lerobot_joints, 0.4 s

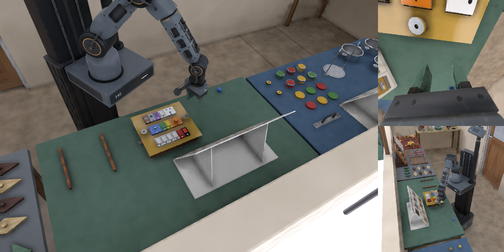R joints -22 35 111 0 34 120, 455 161 102, 0 0 -100, -99 13 0, 46. Torso joints 568. Base. Camera 878 -543 919, -33 53 -78, 80 59 6
{"j1.pos": -22.3, "j2.pos": 34.8, "j3.pos": 111.3, "j4.pos": -0.3, "j5.pos": 33.9, "j6.pos": 120.2, "grip.pos": 49, "t1.pos": 568.3, "forward.pos": 0.0, "left.pos": 0.0, "turn_left.pos": 0.0}

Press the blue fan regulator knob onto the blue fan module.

{"j1.pos": -34.7, "j2.pos": 42.4, "j3.pos": 96.5, "j4.pos": 0.1, "j5.pos": 40.9, "j6.pos": 132.2, "grip.pos": 49, "t1.pos": 568.3, "forward.pos": 0.0, "left.pos": 0.0, "turn_left.pos": 0.0}
